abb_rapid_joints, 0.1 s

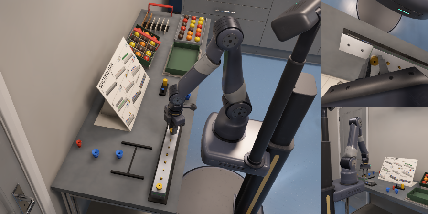R joints -15 22 125 0 33 154, 318 70 87, 0 0 -100, -66 75 0, 23. Torso joints 554. Base. Camera 204 1053 1213, 13 -70 -71, -97 -22 5
MoveAbsJ [-15.1,21.9,125.1,0.2,32.6,153.7], vmax, fine, tool0;
g_MoveTo 23.5;
Set_torso [554.2];
Set_base [0.0,0.0,0.0];

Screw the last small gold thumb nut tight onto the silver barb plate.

MoveAbsJ [-15.0,22.0,125.1,0.0,32.6,164.5], vmax, fine, tool0;
g_MoveTo 15.3;
Set_base [0.0,0.3,0.0];
